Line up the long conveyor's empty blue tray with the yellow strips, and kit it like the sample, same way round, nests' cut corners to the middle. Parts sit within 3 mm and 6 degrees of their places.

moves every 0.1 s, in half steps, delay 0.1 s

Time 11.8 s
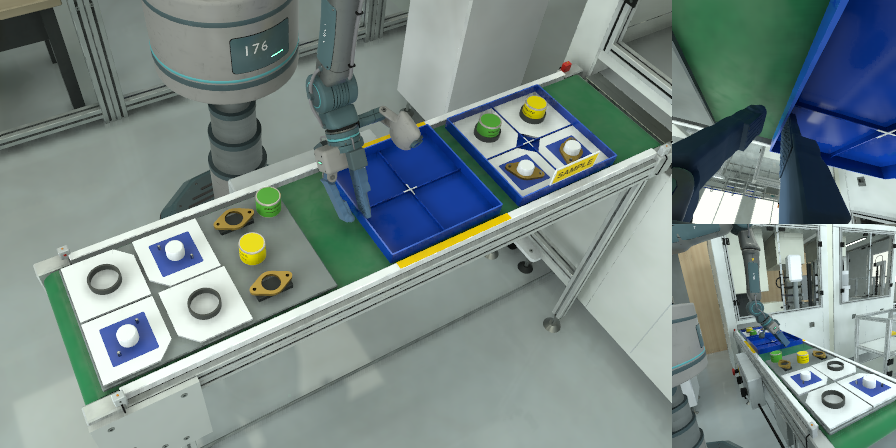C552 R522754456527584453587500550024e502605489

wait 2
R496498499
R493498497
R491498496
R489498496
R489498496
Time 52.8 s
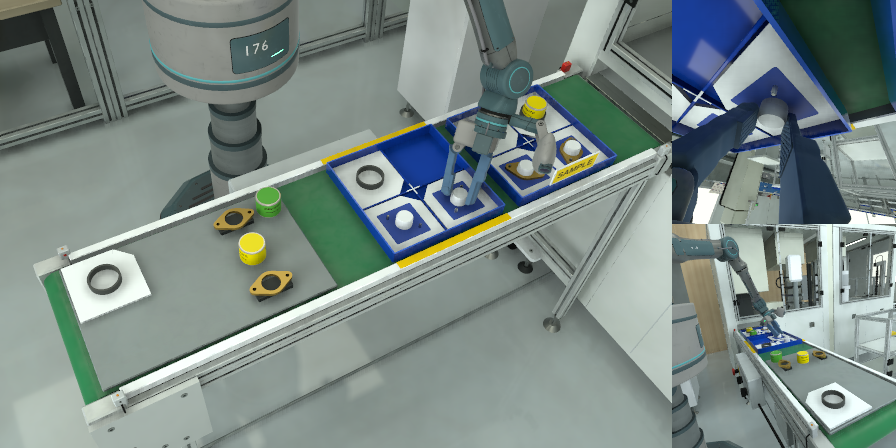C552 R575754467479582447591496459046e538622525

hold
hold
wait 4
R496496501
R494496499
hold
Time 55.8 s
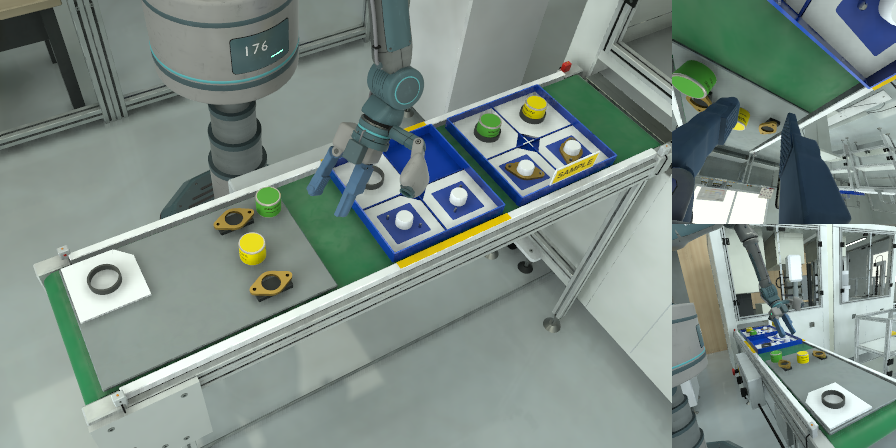C552 R503736441465583456573495432058e503594496

R393496466500514500500
R393498466498514500500
R393498466498514500504
R393498466498514500500
R393498466498512500500
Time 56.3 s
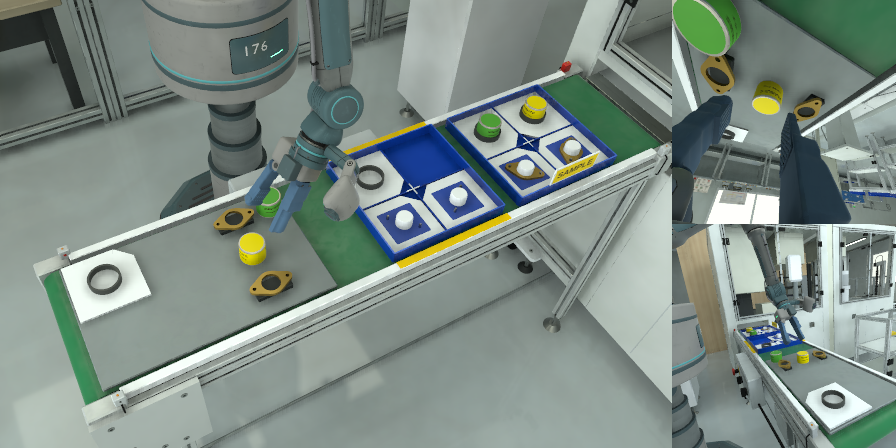C552 R474736431460583461564495423063e484593485

R393500466500512502500
R395500466500514502503
R395500466498514500500
R396500468498514500500
R395498466498514500500
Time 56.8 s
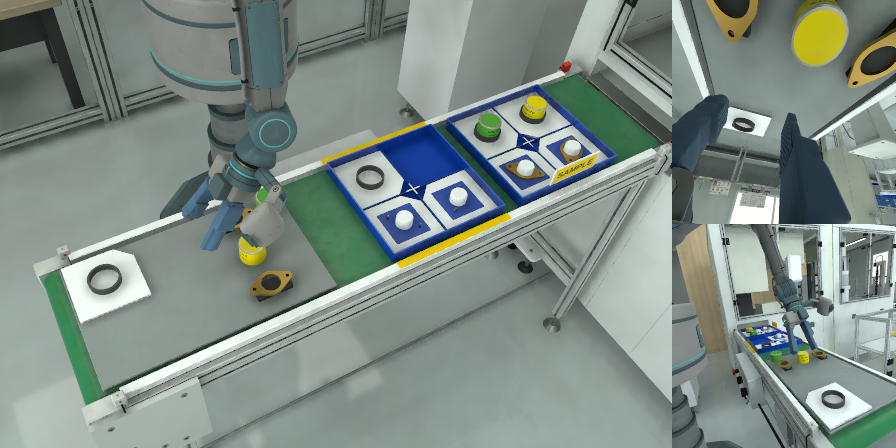C552 R445737421456583466554494416066e465596478

R395500466498514500504
R398502468498512500500
R402502471498512500500
R413504473498514500500
R424508477498514500500
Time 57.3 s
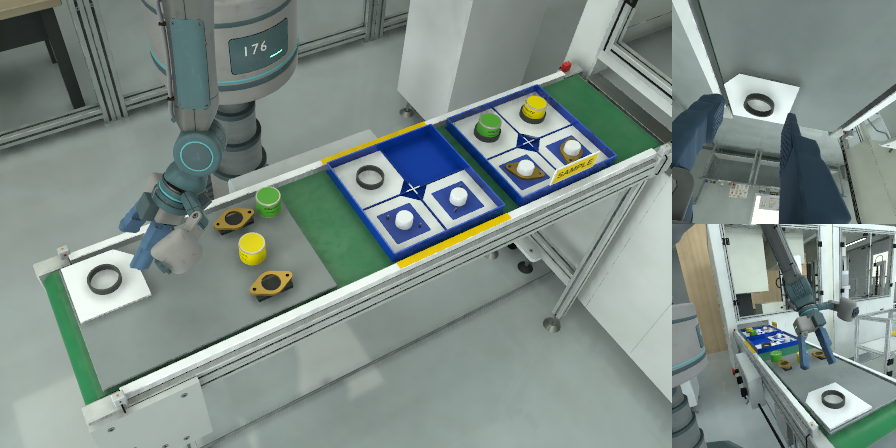C552 R418738411452583471543494410070e447601474

R439510482498512500500
R453508487498510500500
R470506492500506502500
R481502498500504502500
R492500500
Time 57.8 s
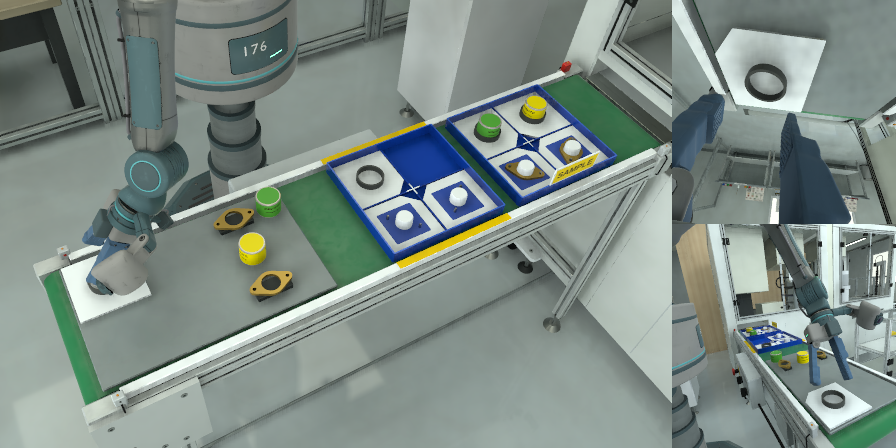C552 R404742407449583476534494406070e441607472

hold
hold
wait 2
R501496504
R503496505
hold
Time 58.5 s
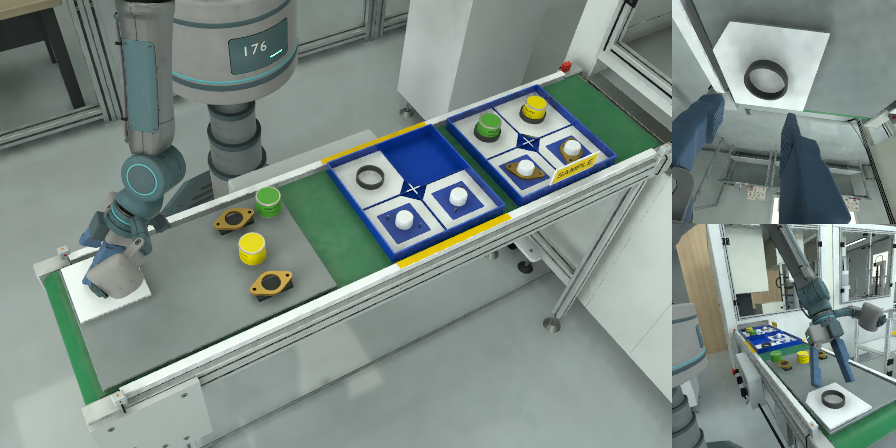C552 R404742407449583476534494406070e441607472

hold
hold
R501504504
R499512504
R498524502
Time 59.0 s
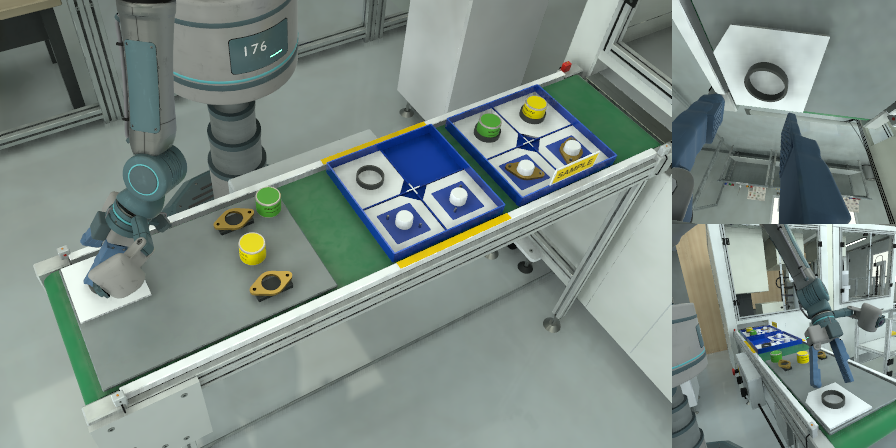C552 R404743407449583476534494406070e441608471

R498534502
R499536504498500498500
R499530504
R501520504
R502512502500500500500
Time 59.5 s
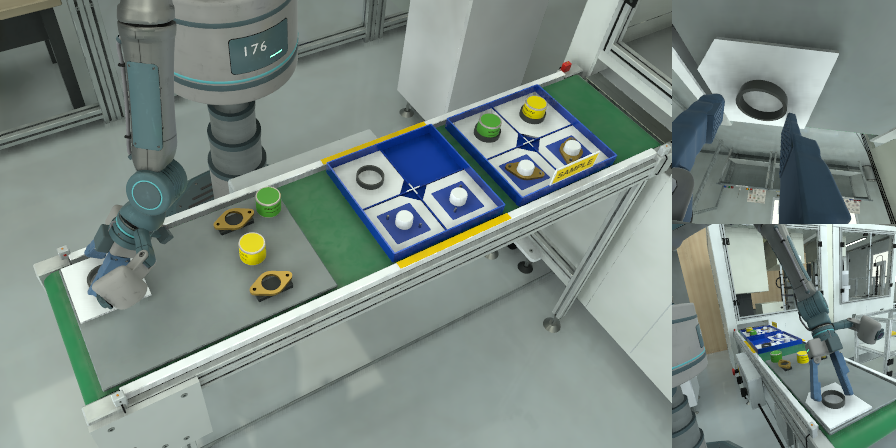C552 R403752407449583476534493406070e440615469

hold
hold
hold
R500496502500500500474
hold
hold
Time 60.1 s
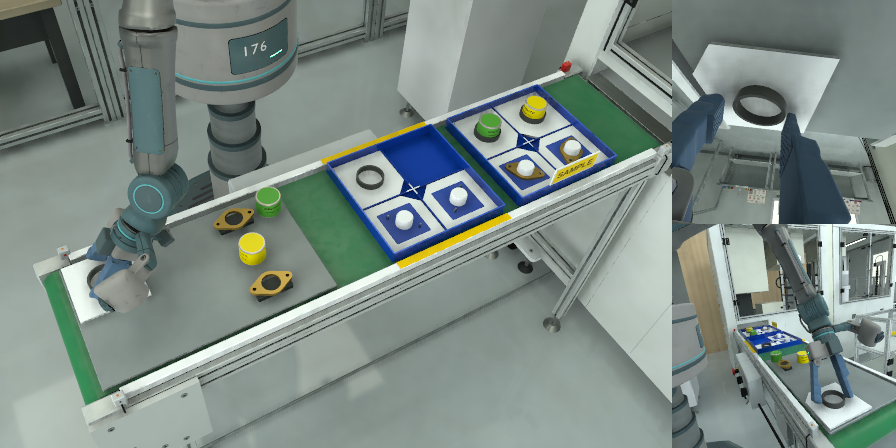C552 R404753407449583476534493406062e440616469

hold
hold
hold
R499490504
R499478504
R500468502
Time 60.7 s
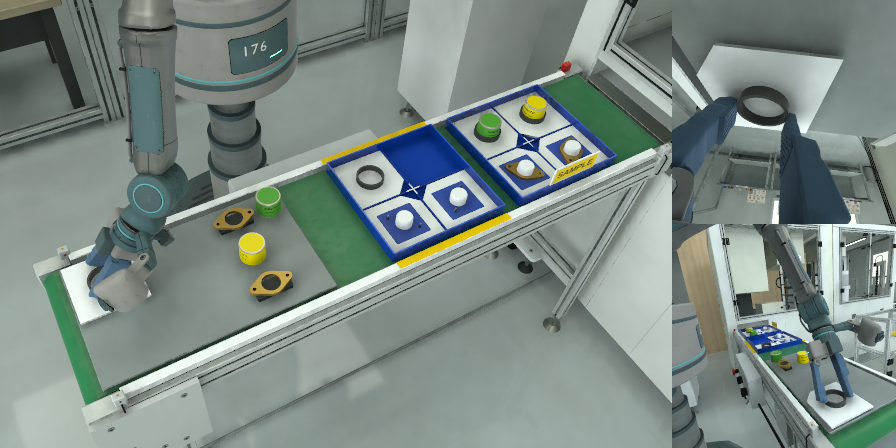C552 R404751407449583476534493406056e440614469

R500466502
R500474502
R501486504
hold
hold
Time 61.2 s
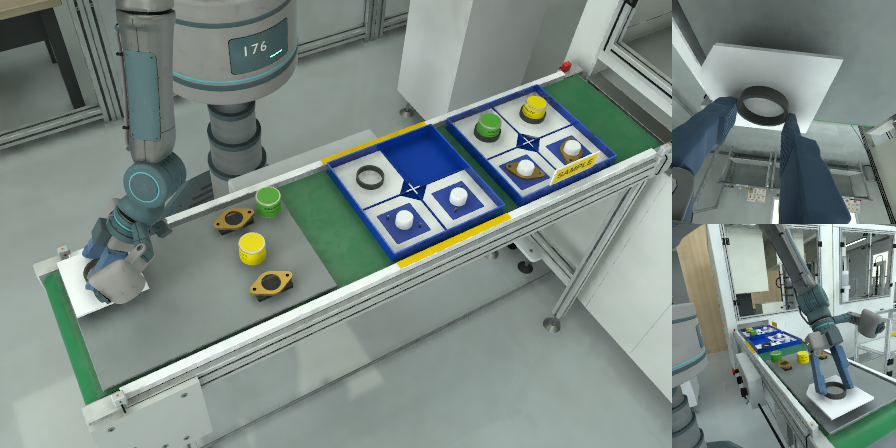C552 R404747407449583476534493406056e440610471

hold
R510492508500496500500
R521488512500490500500
R539480521500480500500
R553476528500474500500
R564472534500468500500
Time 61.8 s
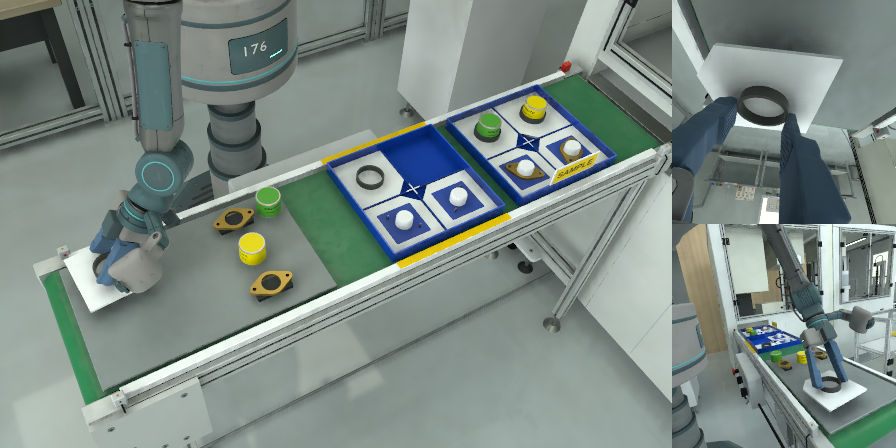C552 R411743410453583469546493412056e444604473

R571472539500464500500
R574478542500464500500
R574484542502464500500
R574490542502464500500
R576492542500464500500
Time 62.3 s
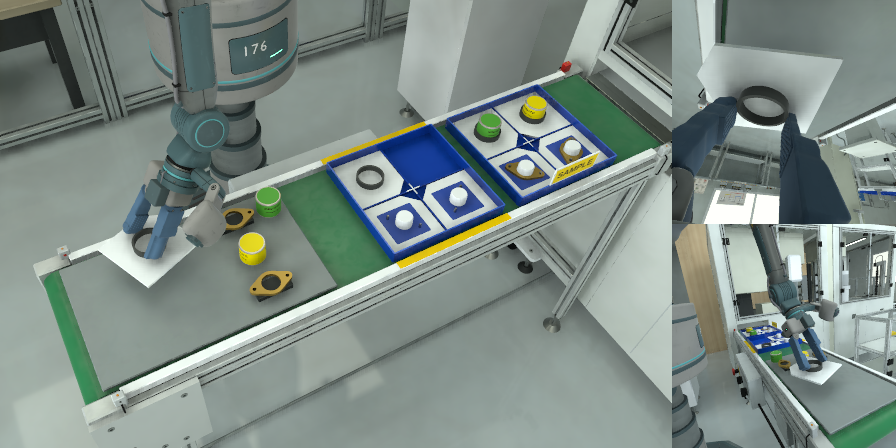C552 R431738421466583455573493432056e452594478

R579494545500462498500
R577494546500462498500
R575496546502462500500
R575496546502464500500
R577494546500464500500
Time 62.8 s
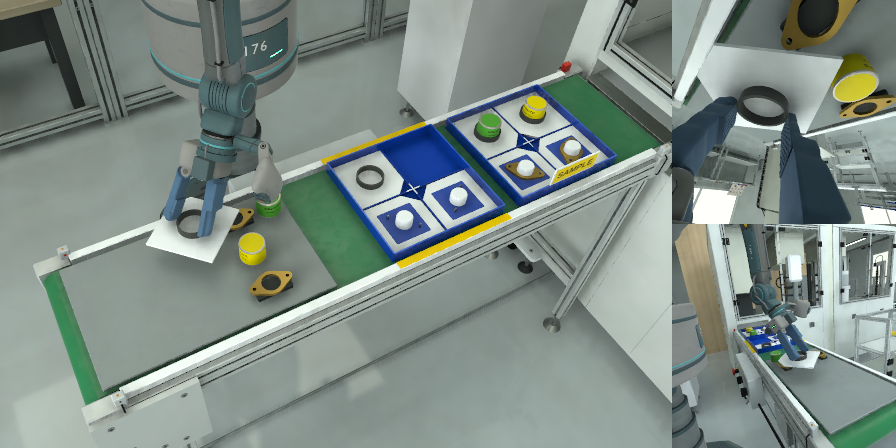C552 R452738433484583447592493461056e461590481

R577494546500462500500
R575496546500462500500
R573496547500462498500
R573496548500462498500
R573496548500462500500
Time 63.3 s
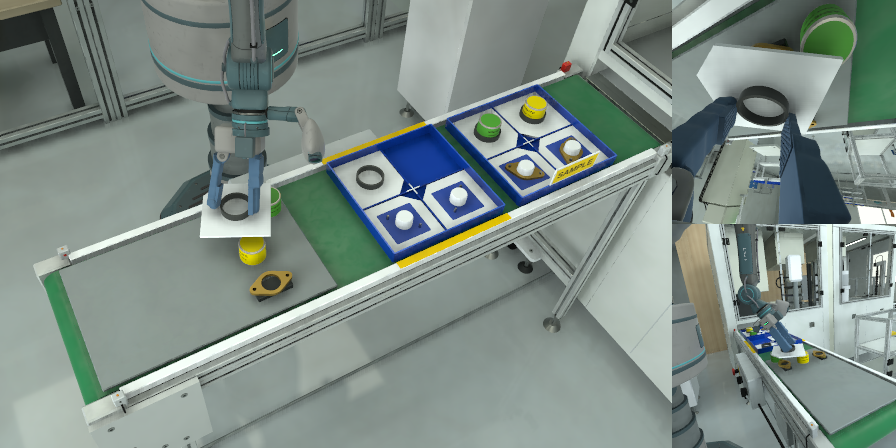C552 R472737446504583444600493496056e470588483

R571498549500462500500
R571498549500462500500
R571496547500462500500
R571496547500462500500
R571498547500462500500
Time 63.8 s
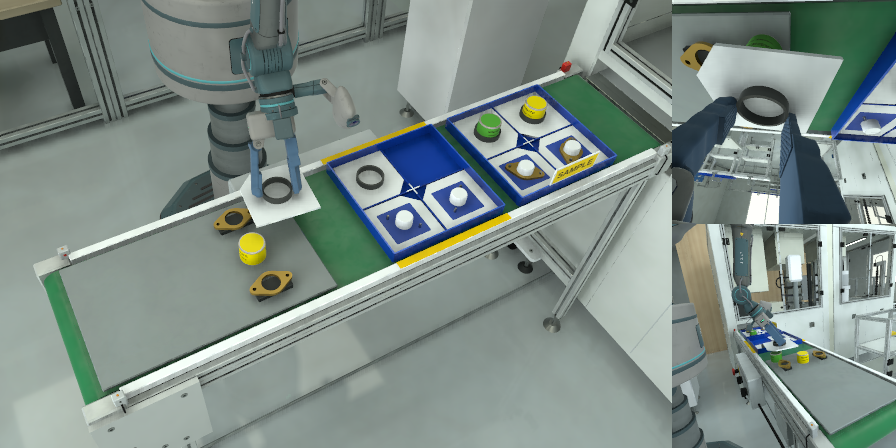C552 R492737459522583449595493531056e479588486

R569500549502464500500
R567500548502462500500
R567498548500462498500
R566498546500462498500
R566500546500462500500
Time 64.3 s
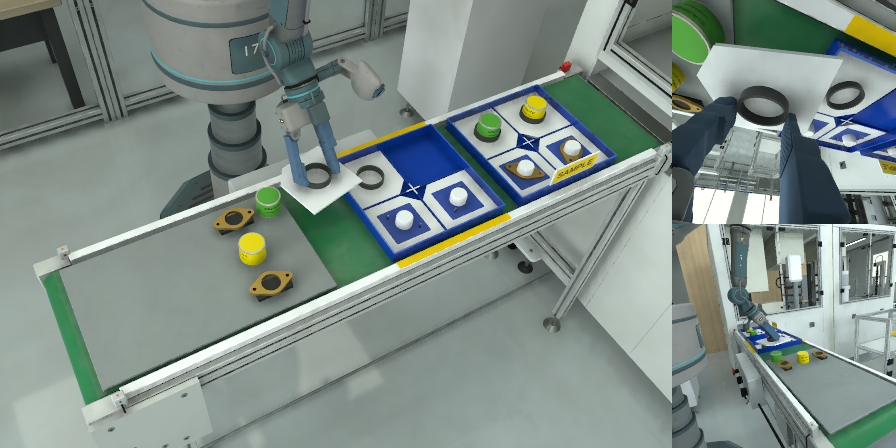C552 R510737472539583460579493561056e489589490

R566500546500462500500
R564500546500462500500
R564500546500462500500
R562500547500462498500
R562500547500462498500
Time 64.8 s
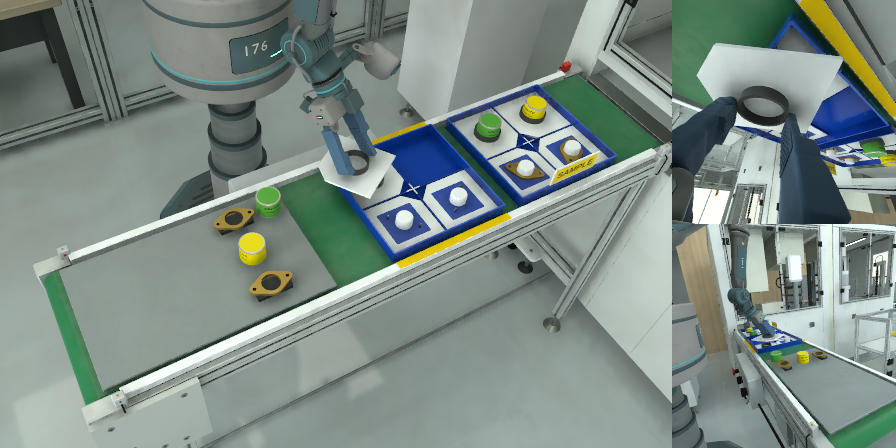C552 R528737485551583476552493585056e498589496

R560500547500462500500
R560500547500462500500
R560502545500464500500
R558502543500464500500
R553502540500462498500
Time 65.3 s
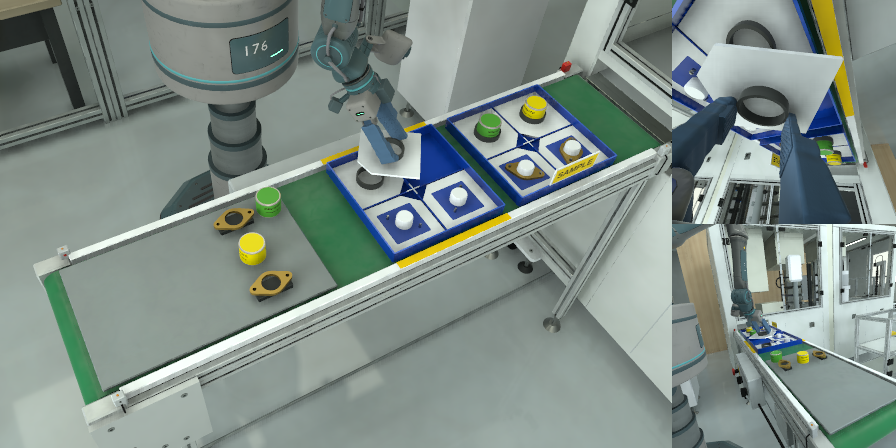C552 R544739497555583495520493598056e507590502

R544506536500462498500
R535512532500462500500
R528516527500462500500
R521518522500464500500
R516516519500468500500
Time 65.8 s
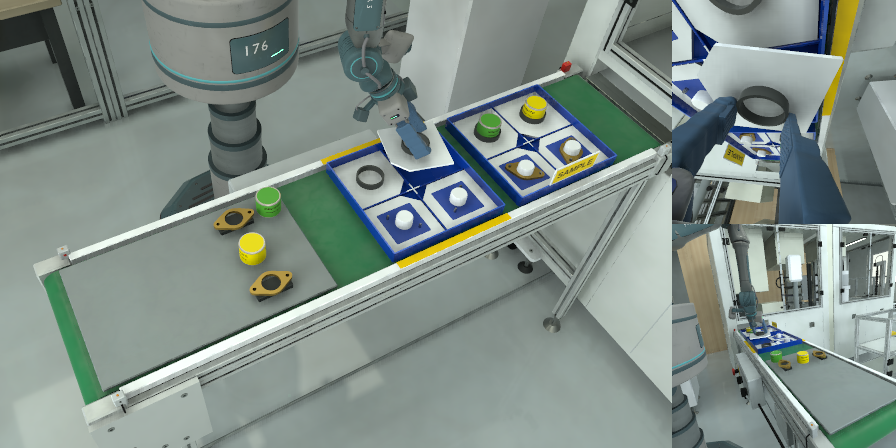C552 R554743506554583515485493599056e512595503

R514514518500470500500
R511510514500478500500
R506506509500486500500
hold
hold
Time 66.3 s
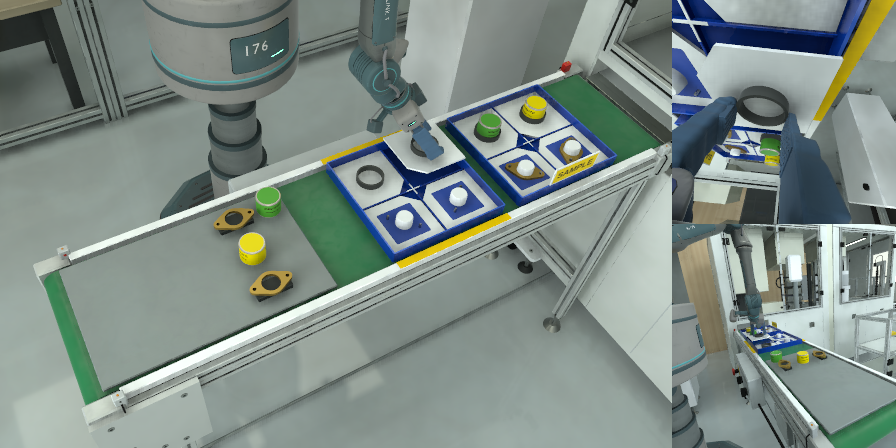C552 R556746509550583524467492594056e514598503

hold
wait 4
R498502498
R498506498
R496512499
R496516499500498500500
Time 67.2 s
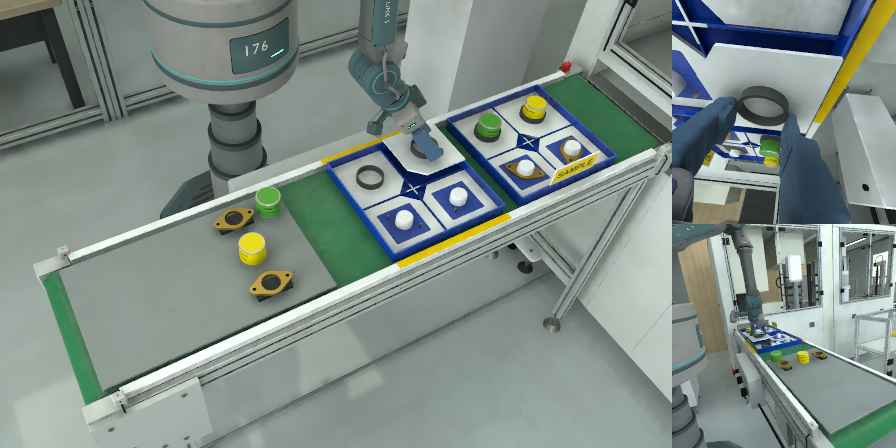C552 R556748508550583524467492594056e514600502

R498520500
R498520502
R499518504
R498514502
R498508502
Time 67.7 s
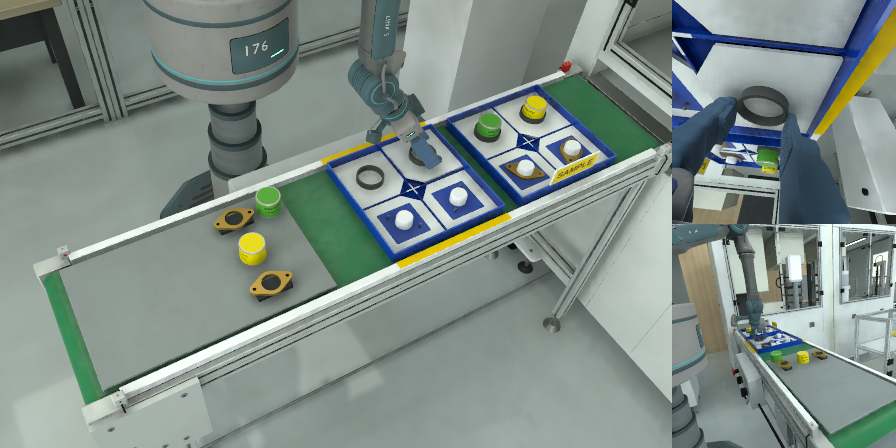C552 R556753508550583525467492594056e516605500

R496504503
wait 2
R498498500
hold
R498500500500500500515
R498500500500500500509
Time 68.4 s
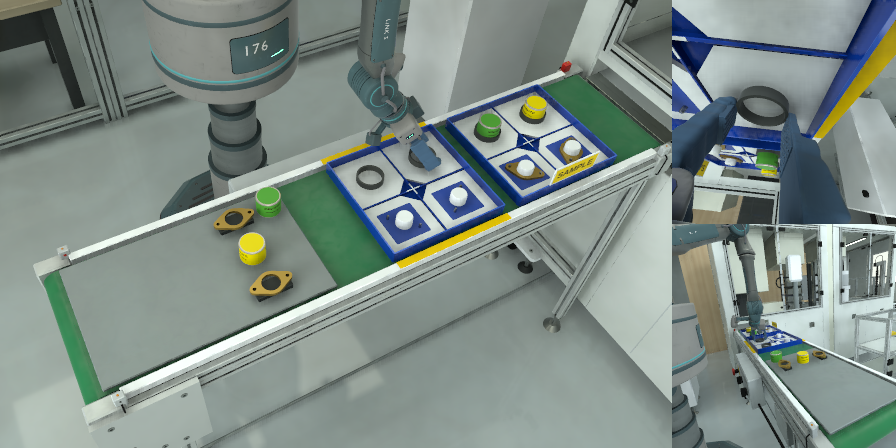C552 R556754509550583525466493594056e516606500

hold
hold
R498498502
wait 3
R498492502
R496484503
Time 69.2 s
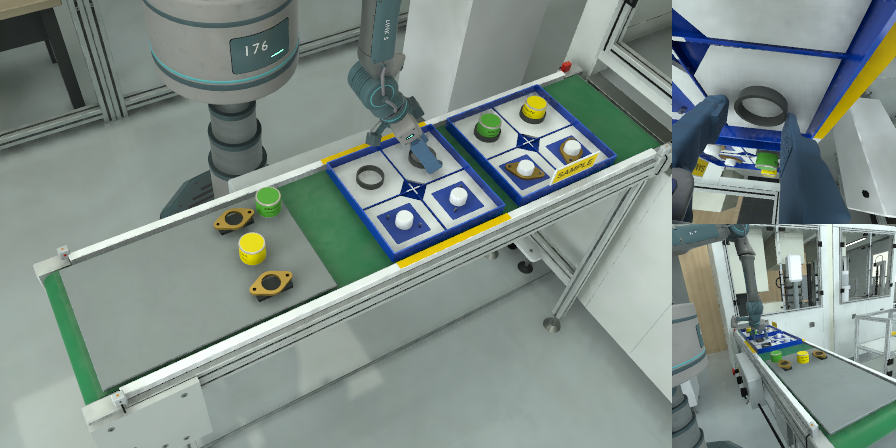C552 R556754509550583525467492594065e516606500

R490468500500504500500
R480456494500508500503
R462450481500516500503
R445450468500524500503
R434456454498532500495
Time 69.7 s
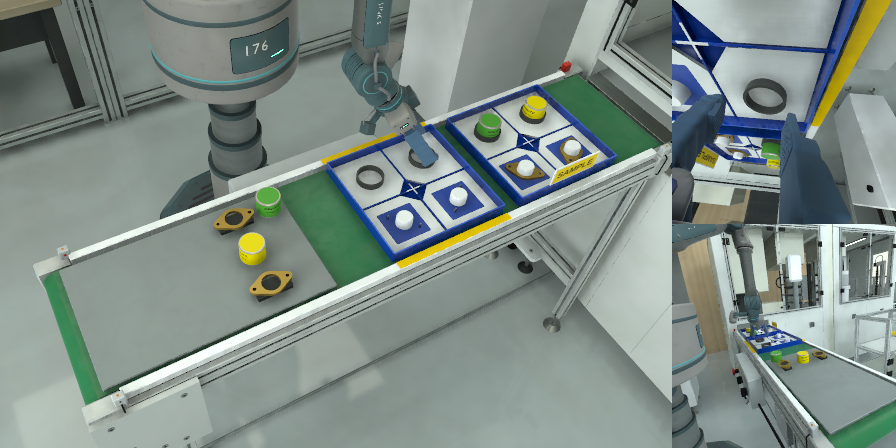C552 R550745506552583520475492597068e508595500

R427466443498536502500
R428476435500538502500
R428484429500538502504
R426490427498538502500
R424492428498538502490
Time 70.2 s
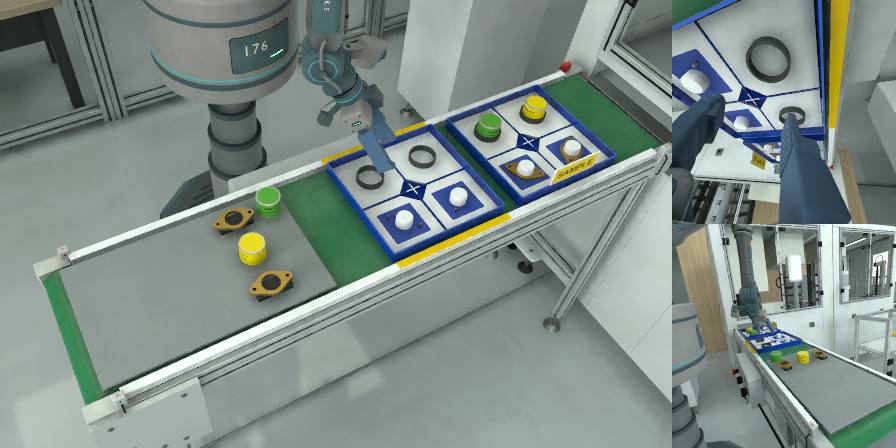C552 R531737489555584501509492599066e491588492

R421496432498538502500
R416498439498538502503
R412502450498540502500
R409504463498540502500
R408506480498538502500
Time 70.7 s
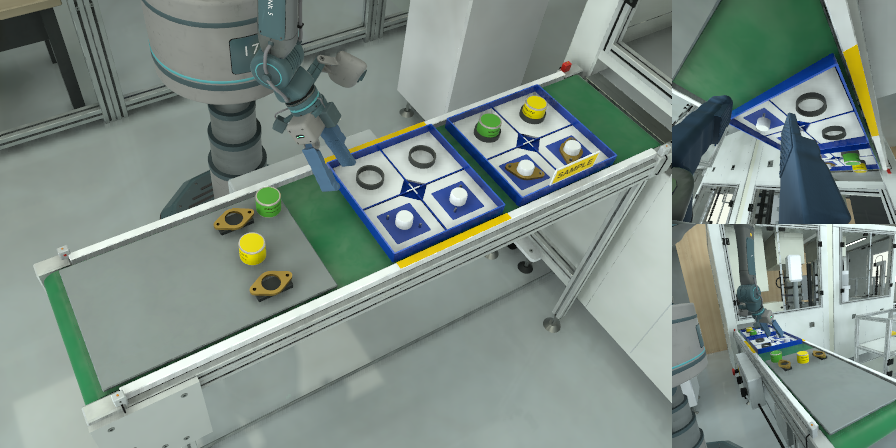C552 R509737472550584482544493589062e474588485

R408508490499538504500
R418512490501538504500
R432512485500538502500
R445512480500536502500
R458512482498532502500
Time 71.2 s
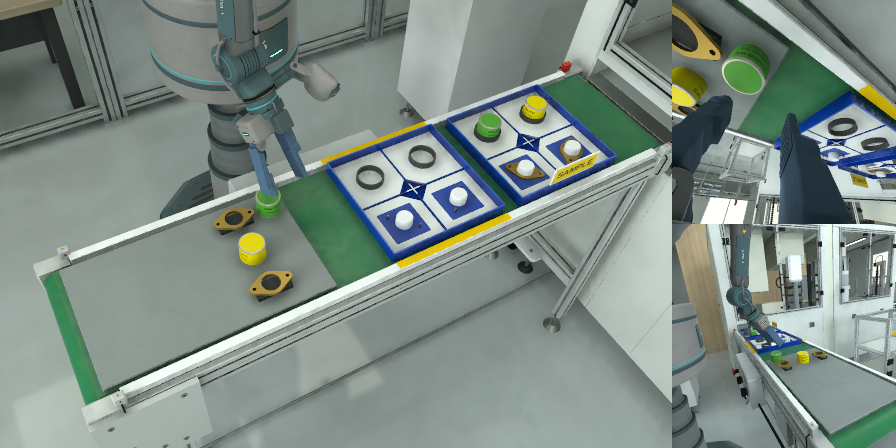C552 R487740467540585466573493569062e463591480

R473508487498522502500
R484504491500514502500
R493500495
hold
hold
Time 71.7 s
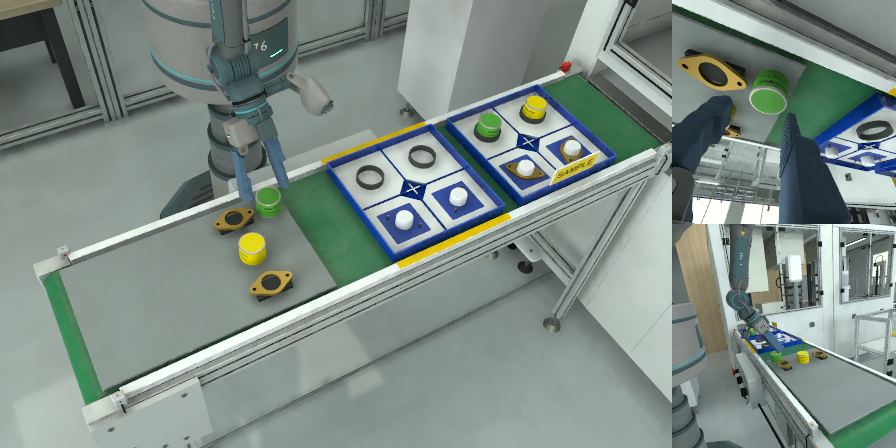C552 R482742464533586461582494557062e462593479

hold
hold
R501498504
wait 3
R503502504
R503506504
R502514502
R502522502498502500500
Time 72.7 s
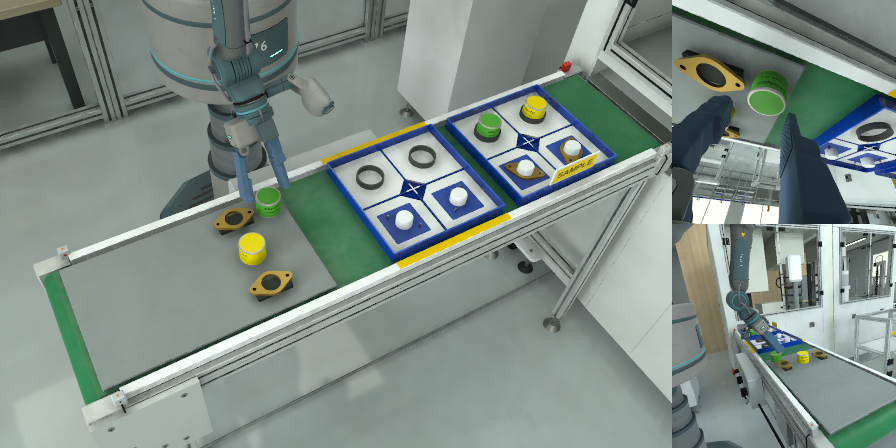C552 R482744464533586461582494557062e463595478

R501524504
R500522502500500500500
R500516502
R500508502
R500502502
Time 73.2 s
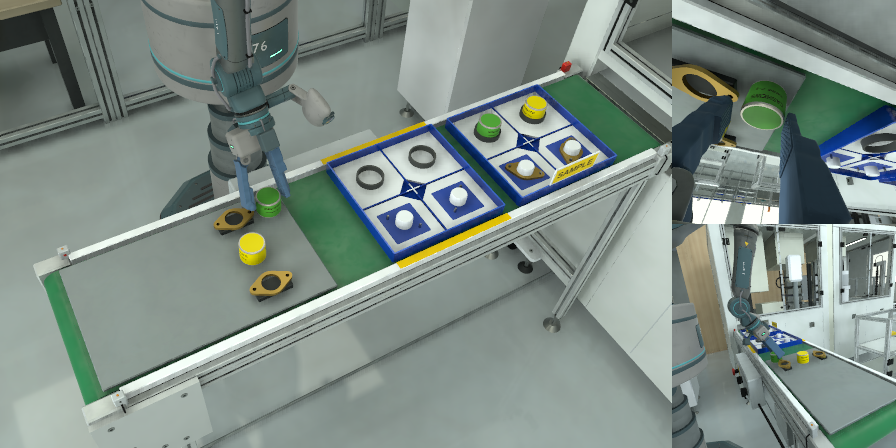C552 R483750464533586461582494557062e464601475

hold
hold
R500498502500500500474
hold
hold
hold
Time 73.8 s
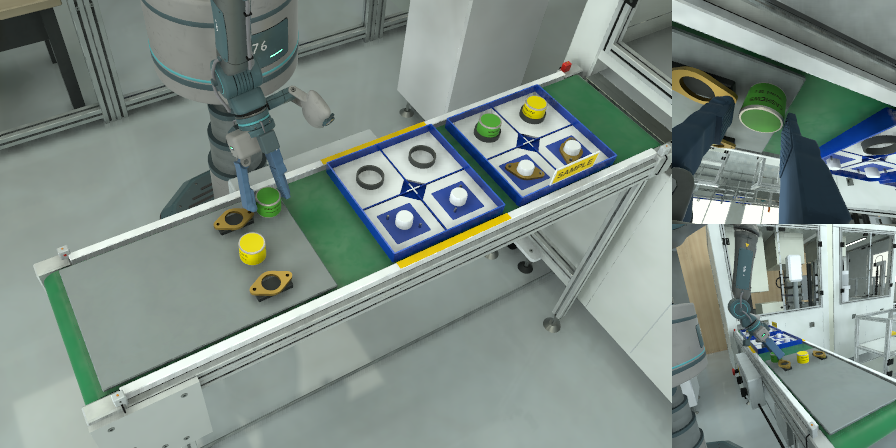C552 R483750464533586461582494557049e464601475

R501494504
R501484504
R500474502
R498468502
R498468502
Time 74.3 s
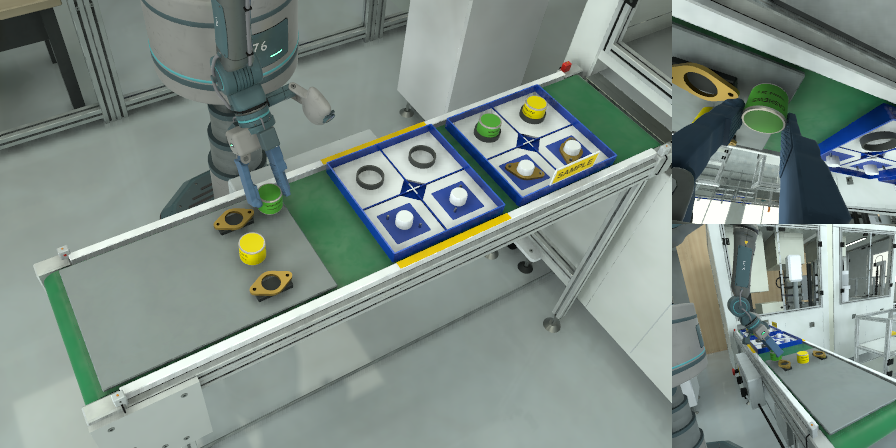C552 R483747464533586461582494557048e463596477

R500480502
hold
hold
hold
R510494508
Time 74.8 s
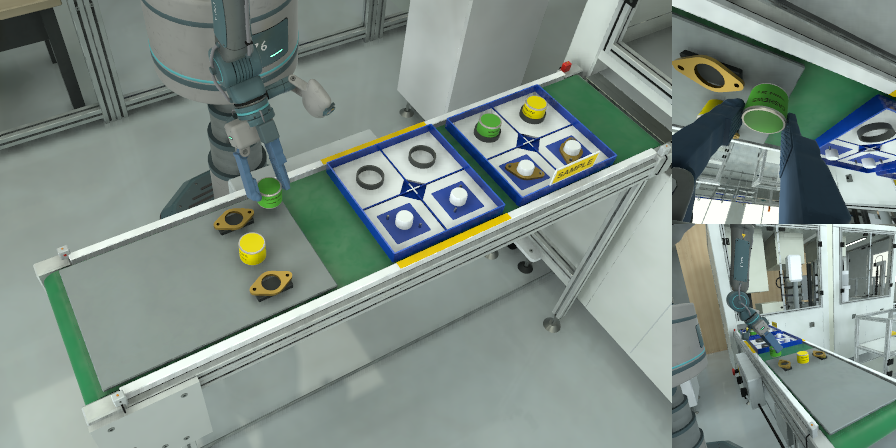C552 R483744464533586461582494557048e463594478

R525492513
R548488523498496500500
R565486530
R580484535500494500500
R590486539500494500500
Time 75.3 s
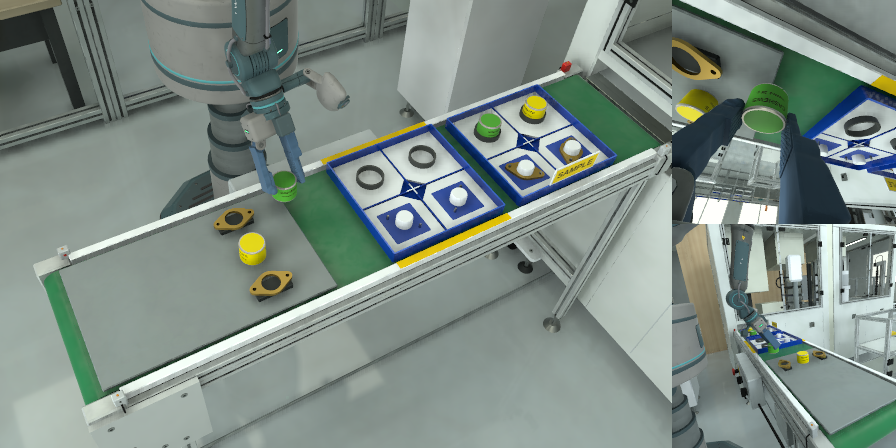C552 R494742469533586461581495558048e479592484

R590492541500494498500
R590496541500494498500
R585498538500492498500
R581500537500492500500
R570506533500494500500
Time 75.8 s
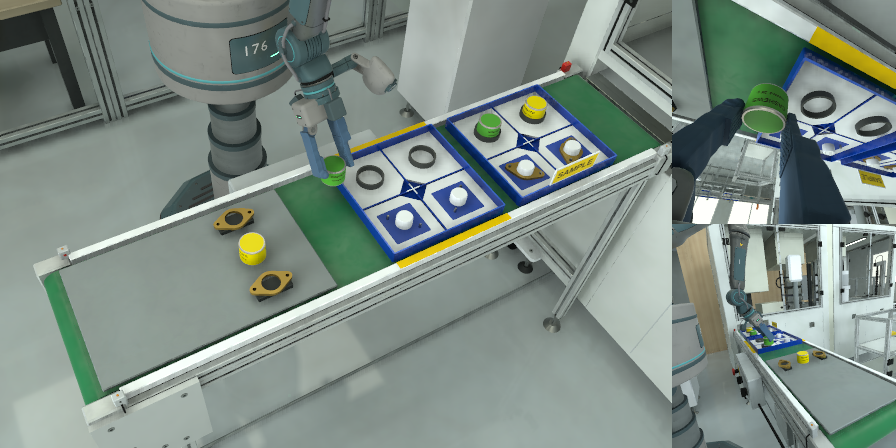C552 R518741479536586463578495563048e502591497

R559510529500494500500
R548512523500494498500
R536512517500494498500
R525508511
R516504507502498500500
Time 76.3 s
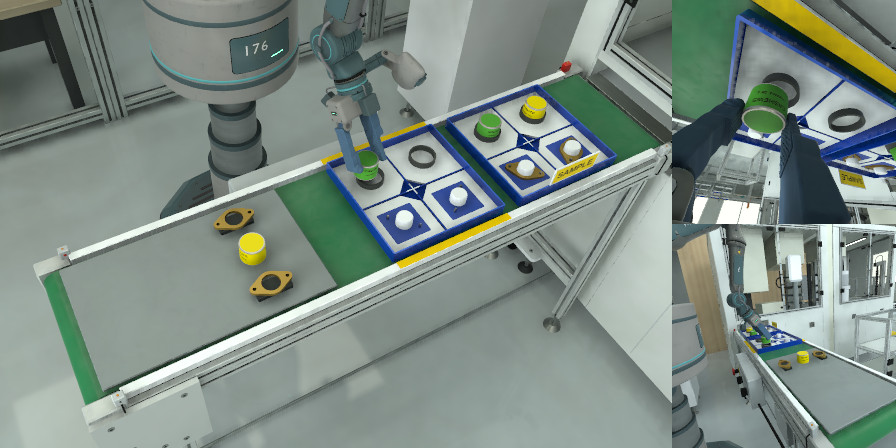C552 R532744486538586464574495567048e513594504

R505500505
hold
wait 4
R498498500
R496498501
hold
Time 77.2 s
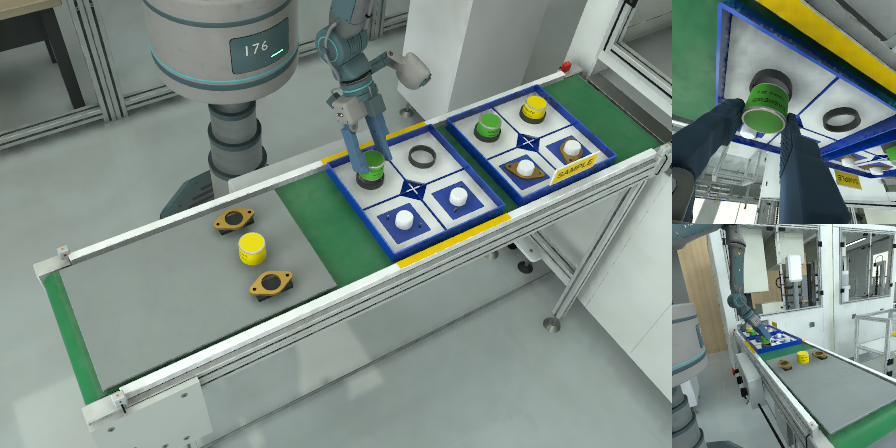C552 R533745486538586465574494567048e513594505

hold
hold
R498500500
R498504500
R498510502
R500514502
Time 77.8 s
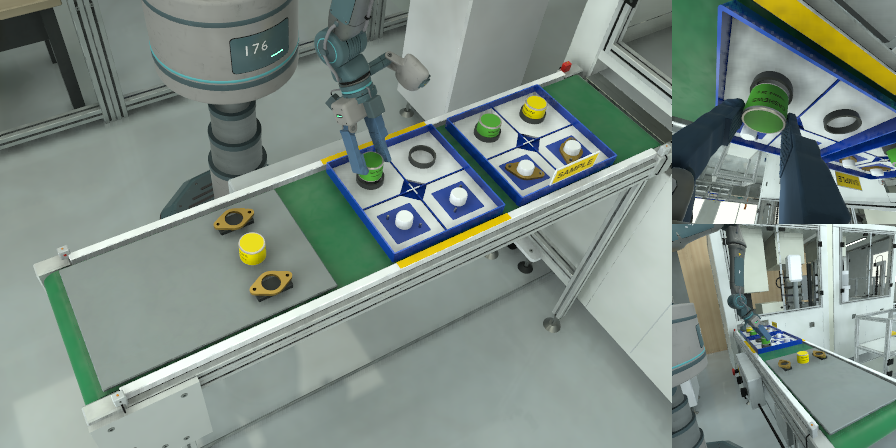C552 R533746486538586466574494567048e513596504

R500516502
R498514502
R498510500
R498506500
hold
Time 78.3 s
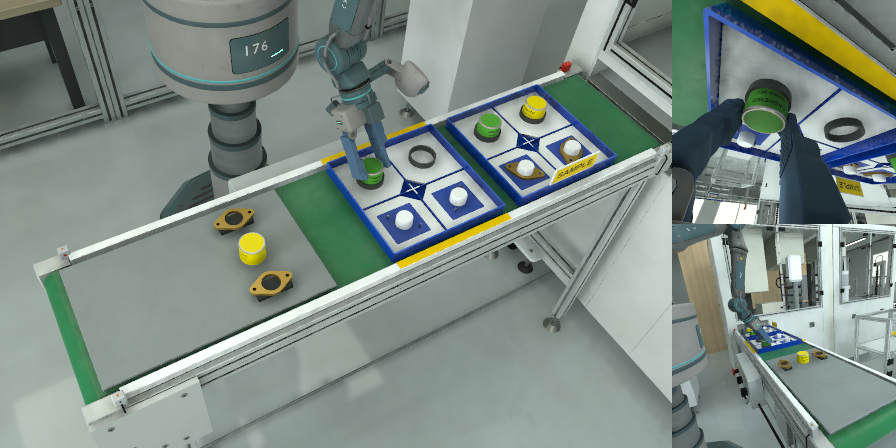C552 R533750486538586465574494567048e515600503

hold
R498500502500500500515
R498498502500500500509
R498498500
hold
hold
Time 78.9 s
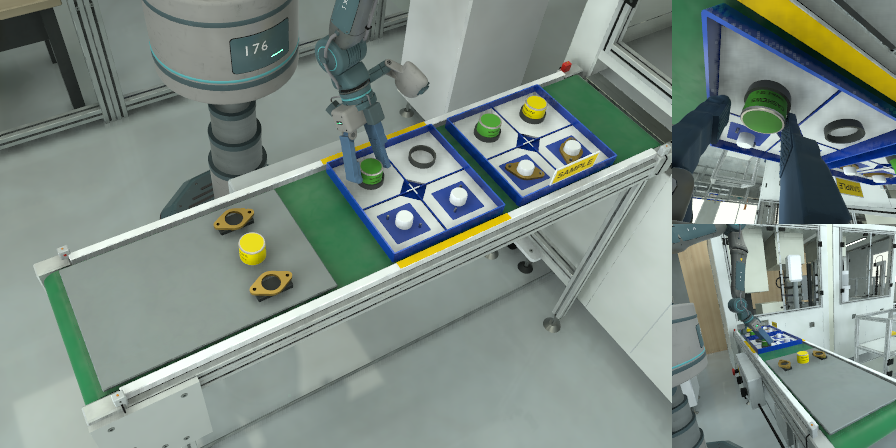C552 R533750486538586465574495567058e515600503

hold
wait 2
R498492502
R500484502
R498468502
R496454499498502500500
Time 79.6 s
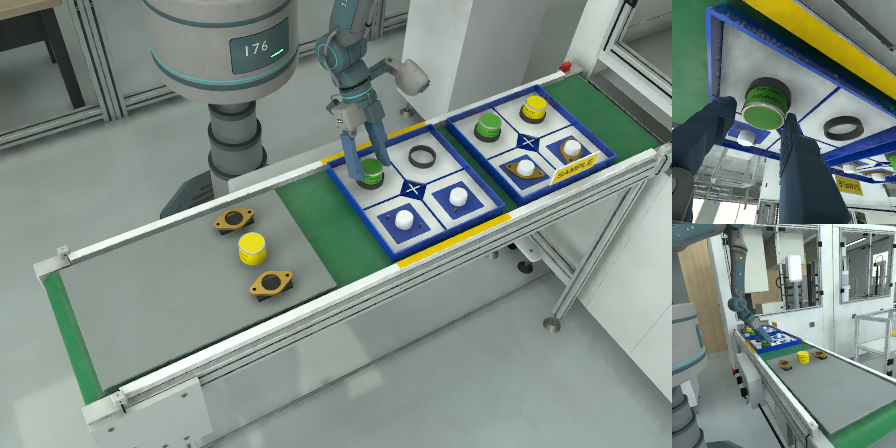C552 R533747487538586465574495567058e514597504

R483448485498504500500
R465452468500508500504
R445466448500512498500
R430478435500514498500
R422486428500516500500
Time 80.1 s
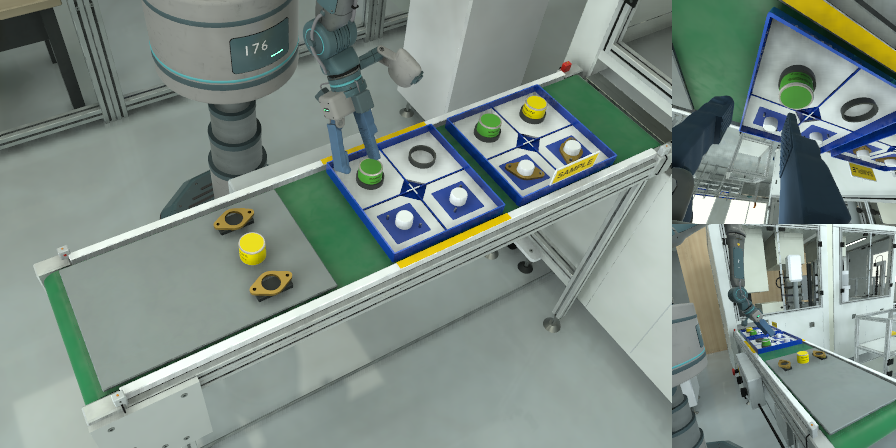C552 R522737476535585462579495561062e501587499

R419486424498516500500
R420490426498516500500
R420492426498516500500
R419496424498516500500
R420500426498518500500
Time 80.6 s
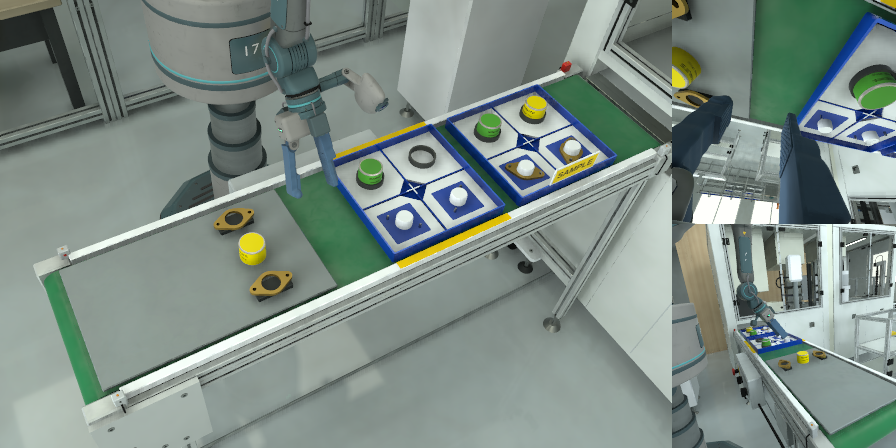C552 R501735456530585457587495549062e480585489

R425506430498518500500
R428510435498516500500
R438514443498516500500
R447516451498516500500
R458518464498516500500
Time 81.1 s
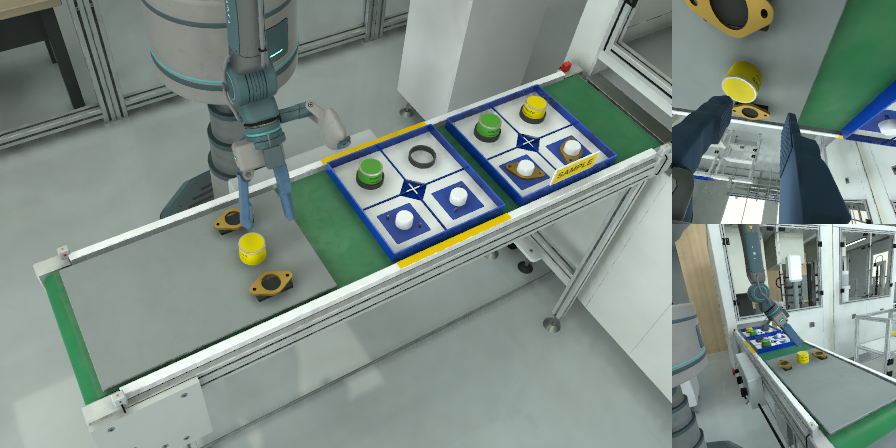C552 R483739438523585452593494535062e465590481

R466518472498514500500
R476512480498510500500
R487506488498506500500
R495502497498504500500
hold
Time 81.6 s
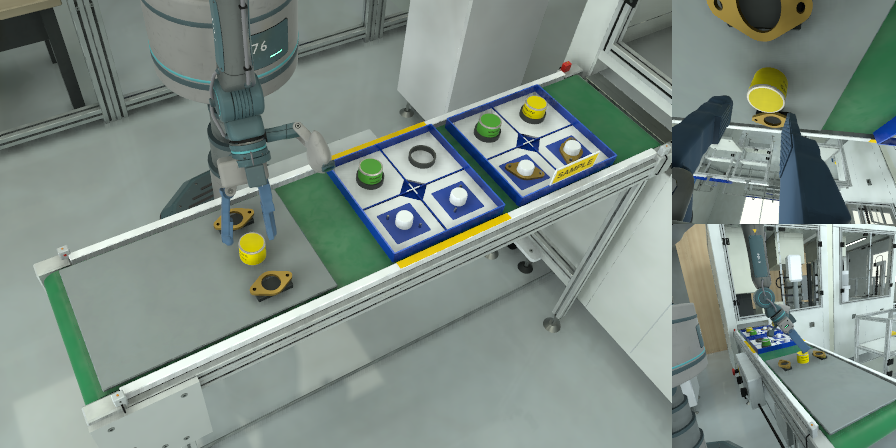C552 R477743433519584449596494527062e463594478

R500496502
hold
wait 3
R503498504
hold
hold
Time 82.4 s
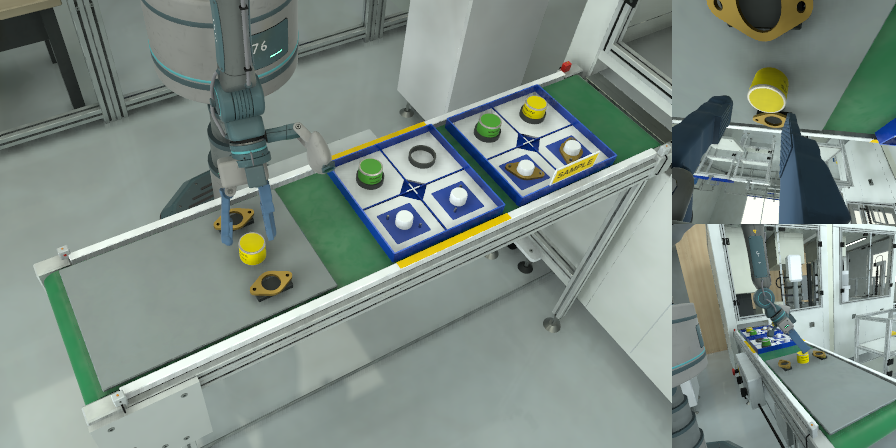C552 R477743433519584449596495527062e463594478

hold
R498500502
R498506502
R498516502
R498522502
R500522502
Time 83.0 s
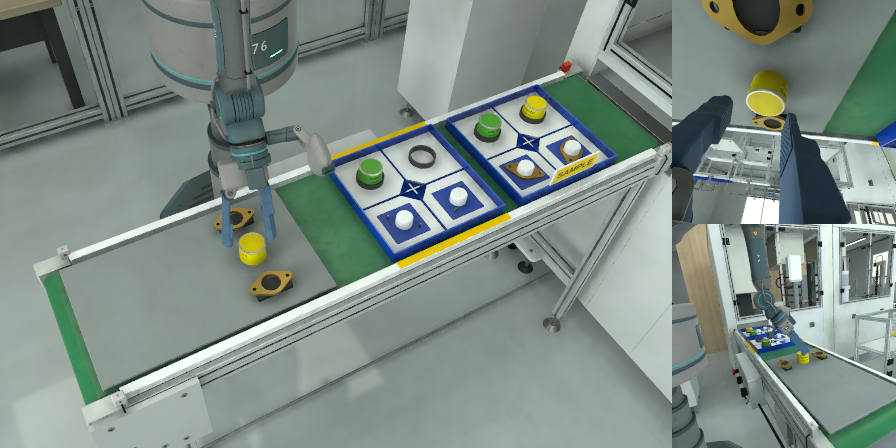C552 R477745433519584449596495527062e463597477

R501520504
R501514504
R500510502
hold
hold
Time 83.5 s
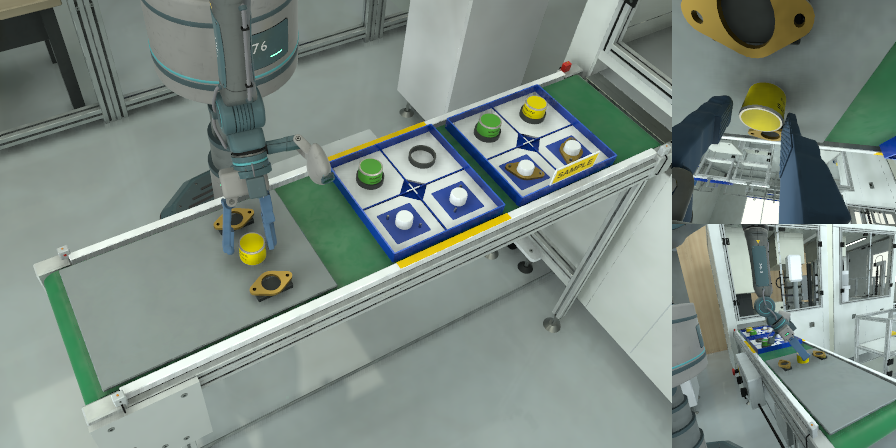C552 R477750433519584449596495527062e463601475

R498496502500500500474
hold
hold
hold
R501494504
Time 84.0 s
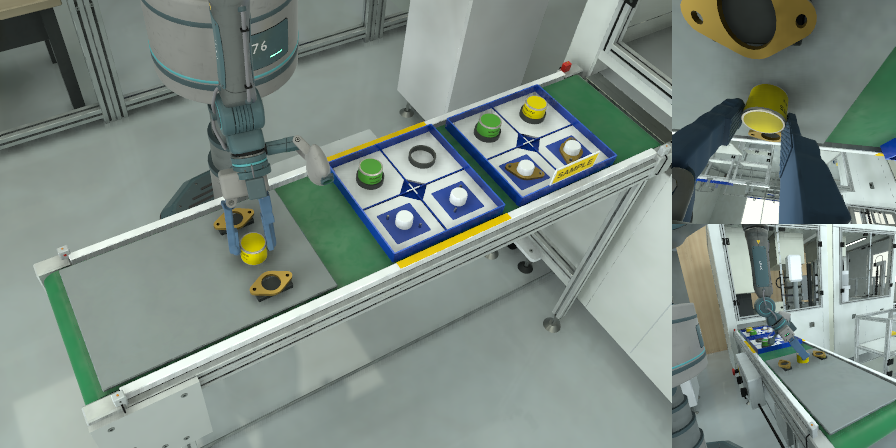C552 R477750433519584449596494527049e463601475

R501484504
R500474502
R500468502
R500468502
R500480502
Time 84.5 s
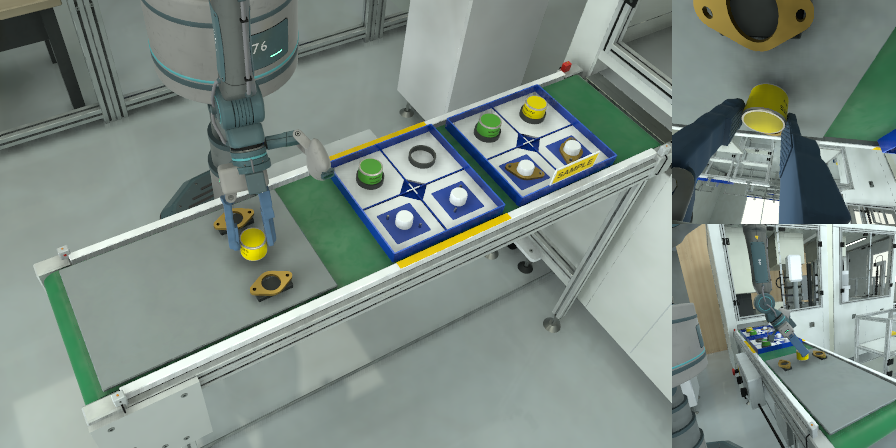C552 R477745433519584449596494527048e463596478

R500492502
hold
hold
R510490510500498500500
R520484520500496500500
R538474535500492500500
